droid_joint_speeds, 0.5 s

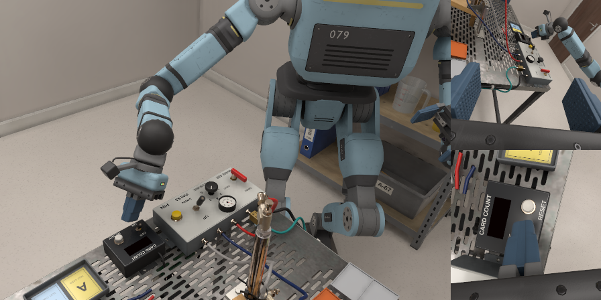R joints 26 47 -15 93 -149 77 35, 668 -562 885, 54 -24 -81, -40 -92 0, 0. L joints 22 13 -17 122 -112 60 -7, 537 69 1061, 39 -92 -9, -85 -40 34, 94. Torso joints 257. Camera 1249 -382 1501, -81 1 -59, -4 100 7

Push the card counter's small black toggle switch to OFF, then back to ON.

[0.12, -0.14, -0.09, -0.03, -0.12, 0.07, 0.05, 1.00, 0.00, 0.00, 0.00, 0.00, 0.00, 0.00, 0.00, 0.00, 0.001]
